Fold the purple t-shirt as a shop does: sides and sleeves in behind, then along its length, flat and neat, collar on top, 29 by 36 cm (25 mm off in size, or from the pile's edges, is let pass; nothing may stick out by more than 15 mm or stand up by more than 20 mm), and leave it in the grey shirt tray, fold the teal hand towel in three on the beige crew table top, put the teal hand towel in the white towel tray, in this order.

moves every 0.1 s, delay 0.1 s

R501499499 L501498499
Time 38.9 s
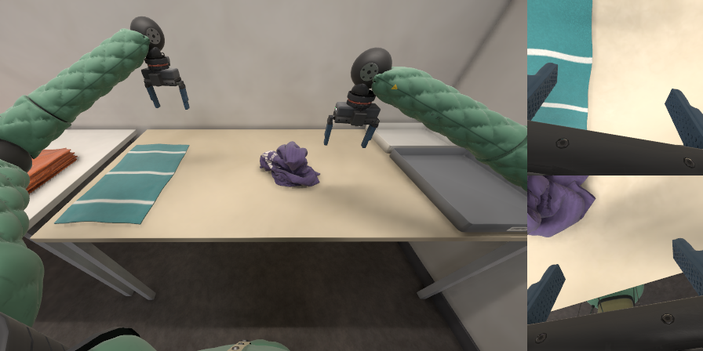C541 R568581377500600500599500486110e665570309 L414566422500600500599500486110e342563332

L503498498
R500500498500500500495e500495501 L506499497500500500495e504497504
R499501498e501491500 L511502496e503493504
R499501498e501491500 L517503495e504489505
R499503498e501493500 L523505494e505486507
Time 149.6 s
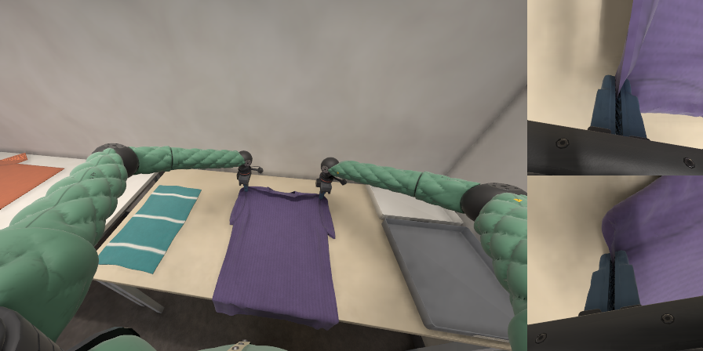C541 R582691417499600497486497401003e650591318 L477691431500600497485497401003e385585358

R502505516499500500500 L502506515499500501500e527510509
R502506516 L502505515e527509509
R502506516 L503505516e527511508
R502506515499500500500 L502506516500500500500e527512508
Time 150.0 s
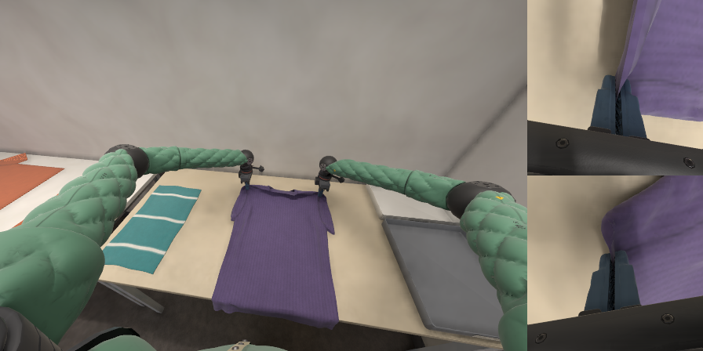C541 R583694424499600496486496401003e644593322 L478694438499600496485495401003e391587360

R502506516 L502507516499500500500
R503508518499500500500 L502508518
R502508520499500500500 L503508519499500500500
R502508519 L503508519499500500500
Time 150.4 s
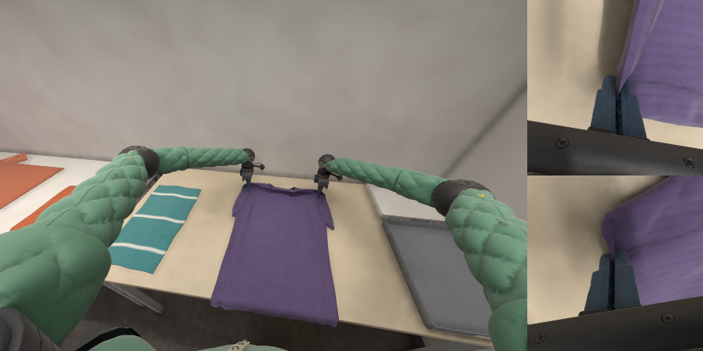C541 R584697432499600494486494401003e638596326 L479697446499600494485494401003e398590362

R502508519499500500500 L503508520499500500500
R503508518 L502507519499500501500
R503507517499500500500 L502507517499500501500
R502506515 L502506514
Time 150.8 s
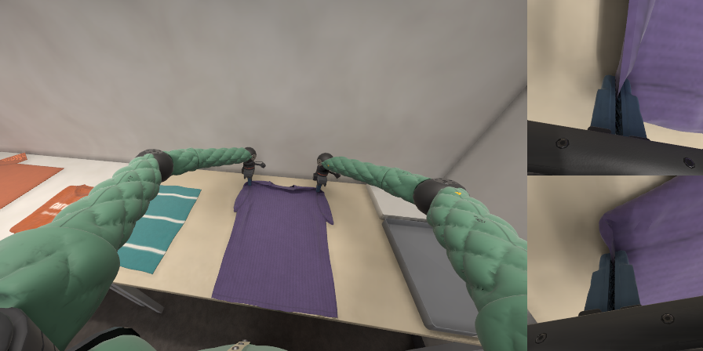C541 R585702439498600492486492401003e629599331 L480701454499600492485492401003e408594364

R502504513499500499500 L502505512500500500500
R501502508 L501502508500500500500
R500501504 L500501505
R500500501500500500500
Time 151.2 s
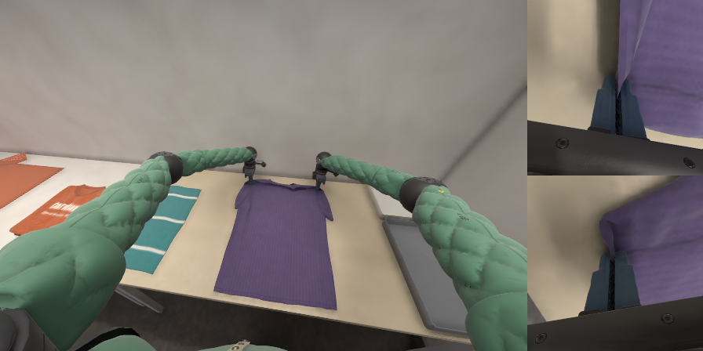C541 R586704444499600490486490401003e620601335 L481704458499600491486491401003e416597364

hold
hold
L500498499499500500500
hold
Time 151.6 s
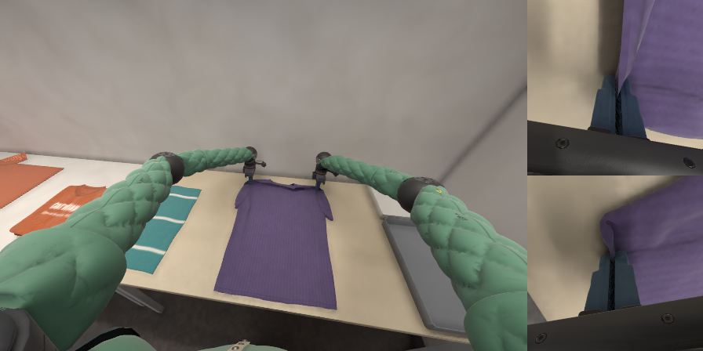C541 R586704445499600490486490401003e619601335 L481704459499600491486491401003e417598365

hold
hold
hold
hold
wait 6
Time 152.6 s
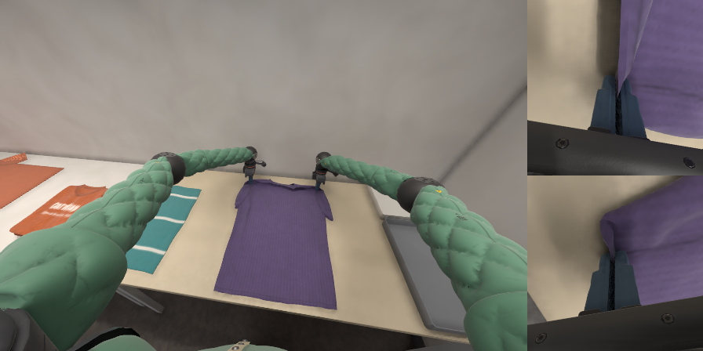C541 R586704445499600490486490401003e619601335 L481704459499599490486490402003e418598365

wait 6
R500497499500500500514 L500497499500500500515
R500497500500500500531 L500497500501500500531
R500497502501500500500 L500497502e524505502
R500497503501500500529 L500497502501500500527
R501496502501500500500 L500495503
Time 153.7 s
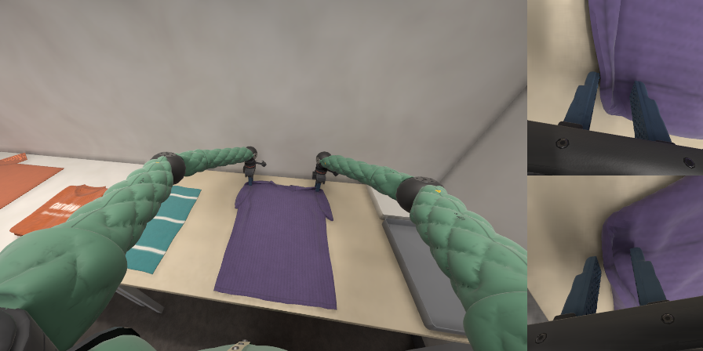C541 R586704446499600491486491401034e619601335 L481704460499600491486491401034e418597365

R500495502502500500500 L499495502502500500500
R501493501 L500493502
R500491501502500499504 L500491501502500500504
R500488501502500499500 L500488500502500500500
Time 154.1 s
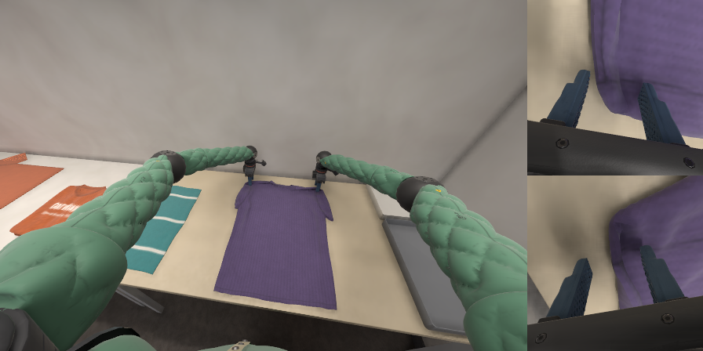C541 R586703447499600492486492401050e619601335 L481703461499600492486492401050e418596365

R500485501503500500500 L499485500503500500500
R501483500503500500500 L500484500503500499500
R500482499503500500500 L500483499503500499500
R499481497503500499500 L498481499503500500500
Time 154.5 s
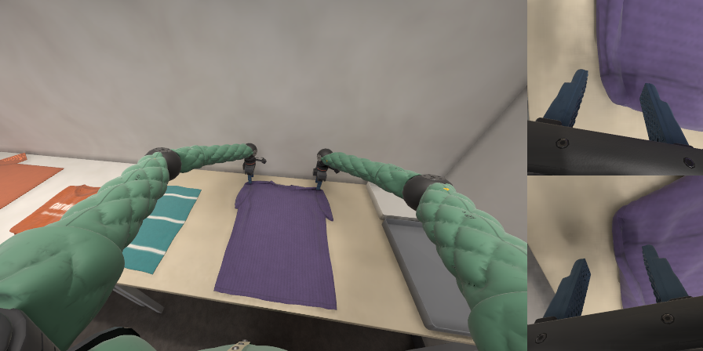C541 R587698448499600496486496401054e623598334 L482698462500600496486496401054e414593365

R500479495503500499505 L497479498503500500505
R499477491504500500500 L496477495504500499500e496492502
R498474488504500500500 L493475493504500499500
R498473485505500499500 L492472493505500499500
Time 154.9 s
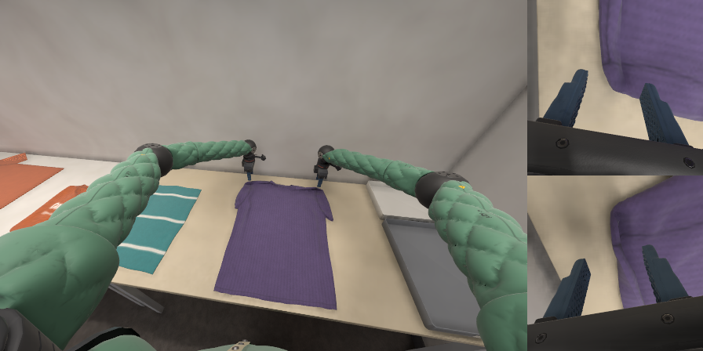C541 R586691446500600501486501401055e630593332 L480691461500600501486501401058e407588365

R498474485505500499497 L493473492504500499497
R498476485504500500500 L492475493504500499500
R498479486503500500500 L493478493504500500500
R499485489502500500500 L494485494
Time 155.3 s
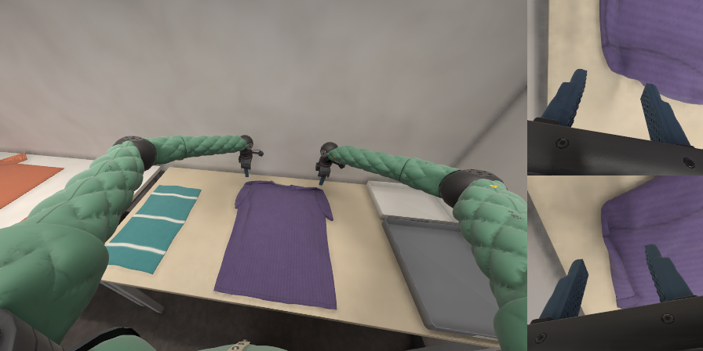C541 R585680441501600508486508401057e640587327 L477680459501600507485508401056e397581364

R499488492 L497489496501500500500e504497501
R500494496501500500500 L498494498
hold
hold
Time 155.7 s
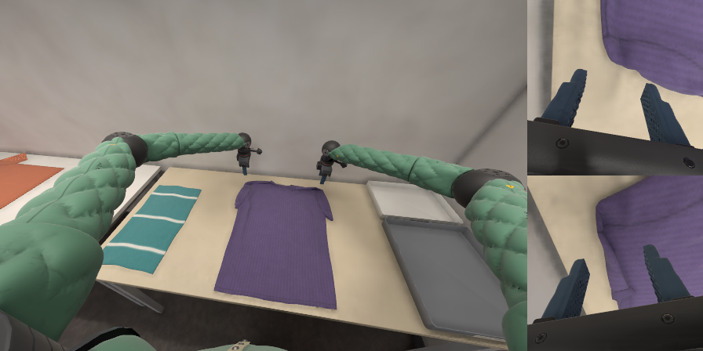C541 R585676438501599510486510401056e644585325 L476675458501600510486510402056e393578363

hold
hold
hold
R499497498
L499498499
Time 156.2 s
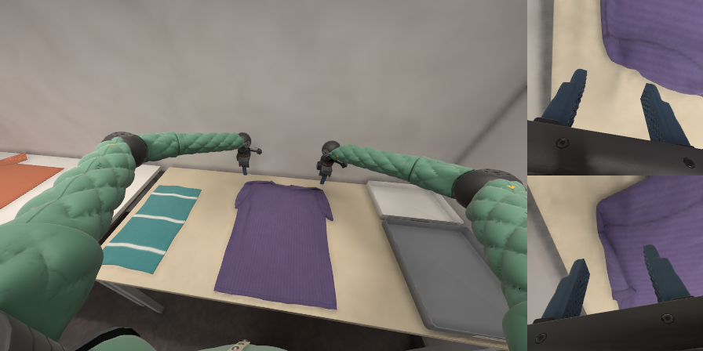C541 R585676438501599510486510401056e645585324 L476676458501600510486510401056e393578363

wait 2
L500498498
hold
R500498499500500500503 L500498498501500500503
R499499499500499500500 L501499498501499500500
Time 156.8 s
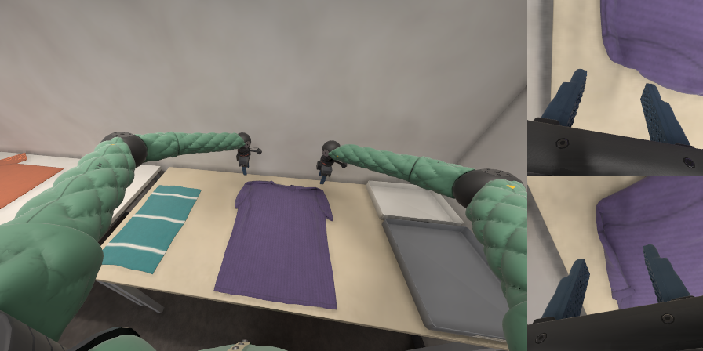C541 R585676438501599510486510401056e645585324 L476675457501600510486510401056e393578363

R498499499500497499495 L502499498500497499495
R496500498500495499500 L503500497500495499500
R495500498500492499490 L504500496500493499493
R494501498500491499500 L505501495500491499500
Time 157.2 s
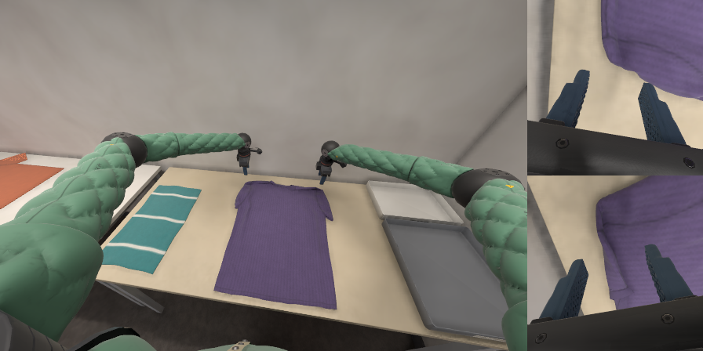C541 R584676438502599510490510401052e644585325 L476676457502599510490510401051e392578363

R493501498500489499500 L507501494500489498500
R492501497500487498500 L508501494500487498500
R491502497500486498496 L508501493500486498495
R490502497500485498500 L509502493500485498500
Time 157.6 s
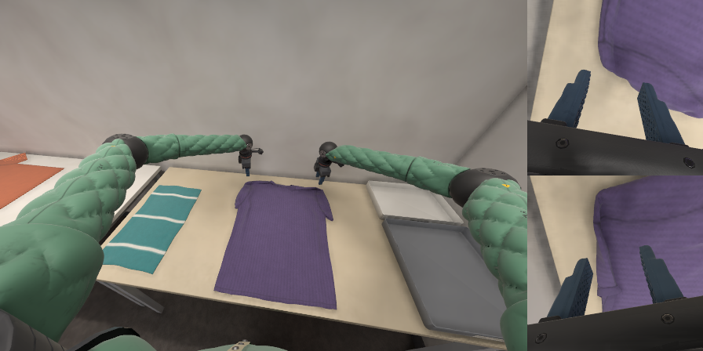C541 R581677437502599510506510401049e643585326 L479677455502599510505510401049e393579363

R490503497500484498497 L509504492500484498500e515508504
R489503497501483498500 L511504492500483498500
R488504496501482498500 L511504491500482498496
R487505496500481497500 L511504491500481498500
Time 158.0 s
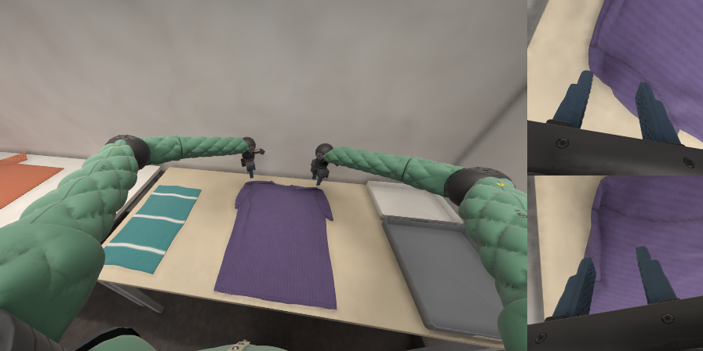C541 R577679437502599511529510405042e641585327 L483679453503599511528510404044e394580363

R487505497500480497496 L511504491501480498500
R487504497500480497500 L511505491501480497500
R488505496500480498500 L512506491500480497495e515510503
R487505497500480498500 L512505491500480497500
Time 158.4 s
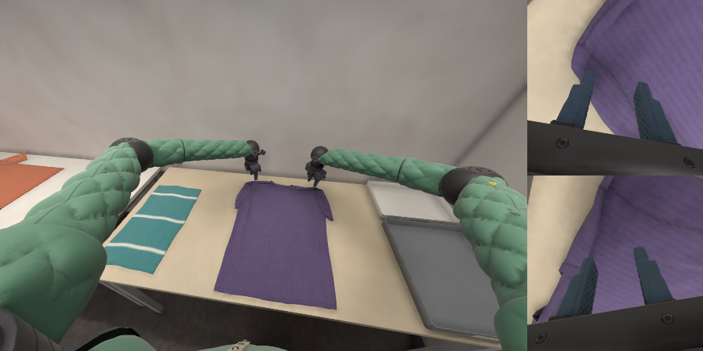C541 R572682436503599512555509417038e639586328 L488682449503599512554509416040e395583363

R487506497500480497495e483504510 L513504491500481498500
R486506497501480497500 L512506491500480498500
R487505497501481498500 L512506491500481497496
R489507496500482498500 L510507491500482497500
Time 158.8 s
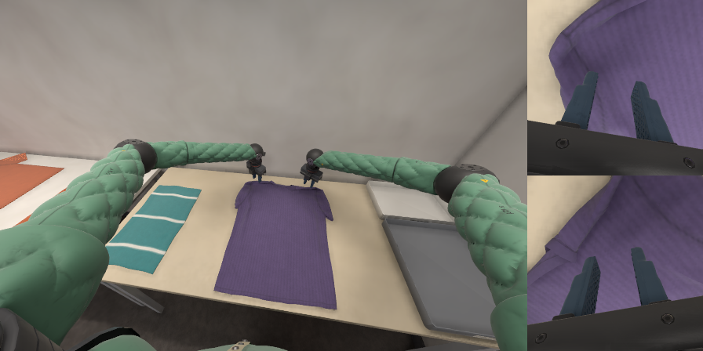C541 R566685435503599513577506436033e636585331 L493684446503599513576506435035e398585363

R488506496500482498496 L510506492500482498500
R488506497500483498500 L510506492500483498500
R489507497500484498500 L510506492501484498495e516509503
R490507497500486498500 L508507493501486498500
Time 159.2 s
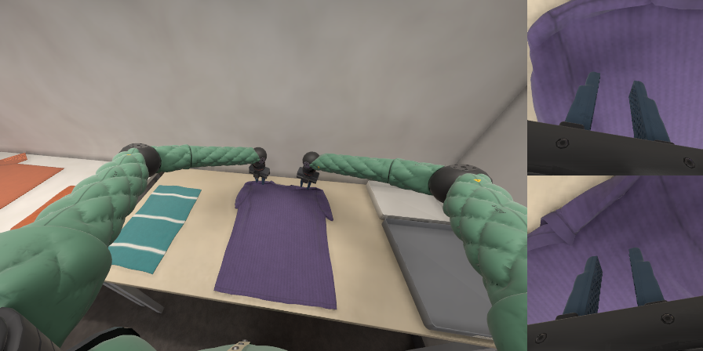C541 R562688434502599514591504458029e634587332 L497688443503599514590503457031e400588363

R492506497501487498495 L508506494500487498500
R492506498501488498500 L507508494500488498500
R493507498500490498500 L506507495500490499496
R493507498500492499500 L505507495500492499500
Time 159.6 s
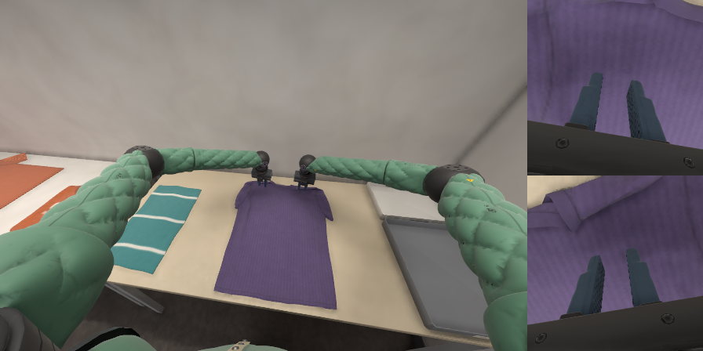C541 R558692433502599515597501476024e631588333 L501691441503599515597501475026e402591363

R495506498500494499496 L504506496500494499500
R497506499500496500500 L502506497500496499500
R498507499500498500500 L501507498500497500500
R499508499 L500508499
